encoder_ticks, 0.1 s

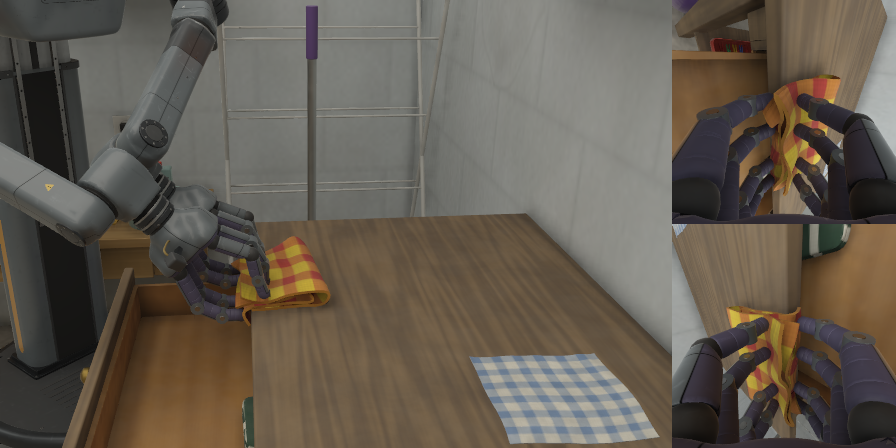R joints 44 45 -68 67 -81 30 -48, 756 -168 790, 49 49 -72, -52 -51 -69, 33, tips 22 -27 176, 22 25 175, -22 25 175, -22 -28 176. L joints 72 -18 -117 40 -130 82 120, 673 -87 789, 52 51 -69, 49 49 72, 26, tips 22 25 176, 22 -20 175, -22 -21 175, -22 23 175. Torso joints 705. Camera 1466 -868 1314, -57 73 -38, 79 61 1
2545,2562,1274,2810,1131,2388,1500,33,22,-27,176,22,25,175,-22,25,175,-22,-28,176,2871,1848,715,2508,574,2980,3412,26,22,25,176,22,-20,175,-22,-21,175,-22,23,175,705

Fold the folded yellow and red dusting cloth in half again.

2457,2564,1348,2816,1235,2347,1349,32,22,-25,175,22,26,176,-22,26,176,-22,-26,176,2857,1825,705,2484,566,2987,3416,24,22,22,175,22,-21,176,-22,-22,176,-22,21,176,704
